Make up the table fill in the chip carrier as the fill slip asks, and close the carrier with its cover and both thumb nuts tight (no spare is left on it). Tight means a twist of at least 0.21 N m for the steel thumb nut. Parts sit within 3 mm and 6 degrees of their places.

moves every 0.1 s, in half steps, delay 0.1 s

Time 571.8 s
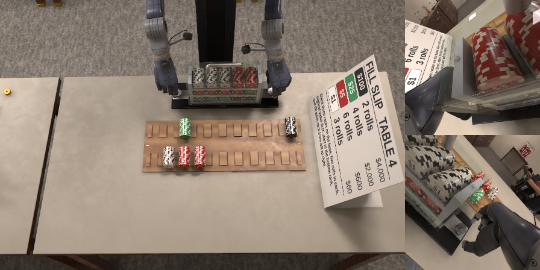C565 R461811445500600500521500402028t515517625i515576625m506544575r490540566l479539560e448758547 L553817443500600500476500597016t515475624i515432625m506456574r490460566l479461560e560756545

Lt500497500i500501500
Lt500499500i500503499
Lt501486496i502516495m500500498r500499498l500500498
Lt502474491i504528489m500500497r500500497l500500497
Lt504467487i506534485m500500497
Lm500500497r500500497l501500497
Lm500500497r500500497
Lt503467487m500500497l501499498
Lm500500497r500500497l500500498
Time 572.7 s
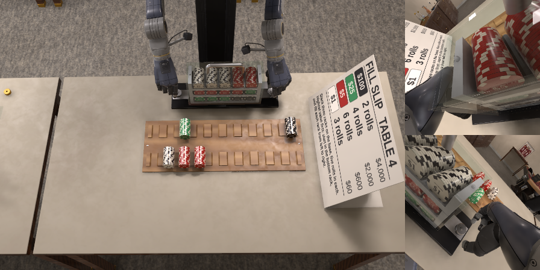C565 R461811445500600500521500402028t515517625i515576625m506544575r490540566l479539560e448758547 L553817443500600500476500597012t515473624i515435625m506456570r491460561l479461555e560756545

hold
Lm500500497r499500497l500500498
L500500502500504500500
L500500502500508500500m500500497r500499498l500499498
L500500502500510500500
